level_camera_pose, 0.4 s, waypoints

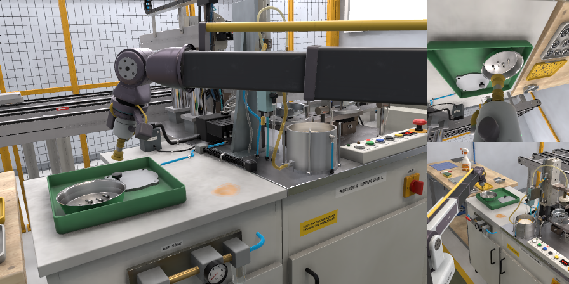R -208 205 691, -35 93 13, -68 -16 -72, 40. Camera 338, -1 26 97, 100 6 0
R448551423465593513432484428040

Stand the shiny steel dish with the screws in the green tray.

R452548421453587517435479427040
